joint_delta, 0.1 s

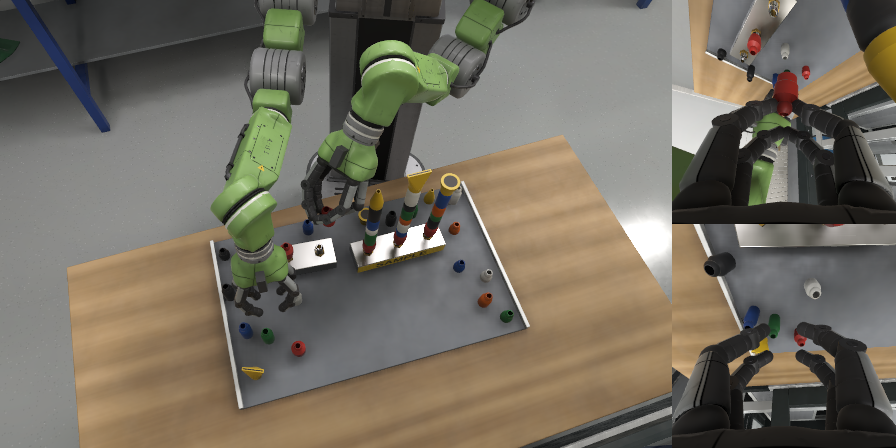R joints 1 8 56 43 147 113 36, 638 -190 128, 25 7 -97, -29 96 0, 29, tips 18 -22 146, 18 22 147, -18 22 146, -18 -22 146. L joints -34 -10 62 81 38 -115 -52, 521 -101 266, 52 -35 -78, 56 83 0, 11, tips 18 14 146, 18 -13 147, -18 -5 146, -18 5 146. Torso joints 758. Base. Camera 902 -55 992, -45 -2 -89, -8 100 1

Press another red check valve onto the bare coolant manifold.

R500500499499502497502499t500500500i500500500m500500501r500500501 L457476439521417597495489t500482492i500530483m500527483r500473483 B500500500
